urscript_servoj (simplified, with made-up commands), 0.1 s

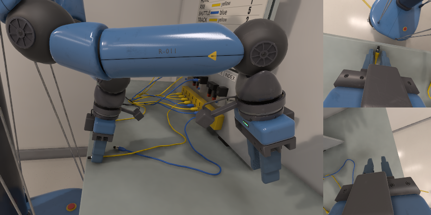R joints 10 23 77 6 -79 -16, 649 -293 144, 38 4 -93, 10 -100 0, 25. L joints -53 11 73 9 -88 -114, 297 -127 16, -17 -4 -98, -24 97 0, 23. Torso joints 789. Base. Camera 430 -582 362, 6 92 -38, 99 -1 12
right: servoj([0.1755, 0.3944, 1.3501, 0.1063, -1.3705, -0.2732])
right: rq_move(186)
left: servoj([-0.9193, 0.1958, 1.2742, 0.1599, -1.5400, -1.9948])
left: rq_move(192)
set_torso([0.789])
set_base([0.000, 0.000, 0.0000])

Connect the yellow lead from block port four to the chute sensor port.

right: servoj([0.1758, 0.3950, 1.3487, 0.1069, -1.3702, -0.2737])
left: servoj([-0.9189, 0.1965, 1.2723, 0.1600, -1.5389, -1.9954])
left: rq_move(254)
